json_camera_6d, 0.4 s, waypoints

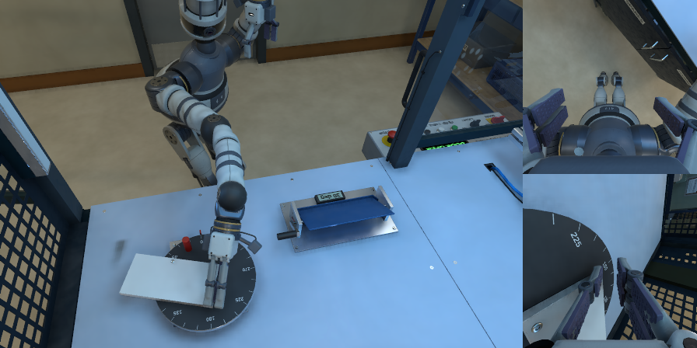R -103 279 776, -15 99 -6, -11 -8 -99, 21. L -6 -398 1080, 0 67 75, -54 63 -56, 120. Camera 850, 0 -66 -75
{"right": {"position": [-0.103, 0.279, 0.776], "rotation": [0.982, 0.142, -0.124, -0.113, -0.082, -0.990], "gripper": 0.021}, "left": {"position": [-0.006, -0.398, 1.080], "rotation": [0.842, 0.401, -0.359, -0.539, 0.629, -0.560], "gripper": 0.120}}

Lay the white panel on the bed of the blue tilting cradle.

{"right": {"position": [-0.175, 0.265, 0.754], "rotation": [0.987, 0.122, -0.101, -0.103, 0.012, -0.995], "gripper": 0.000}, "left": {"position": [-0.006, -0.398, 1.080], "rotation": [0.842, 0.401, -0.360, -0.539, 0.630, -0.560], "gripper": 0.120}}
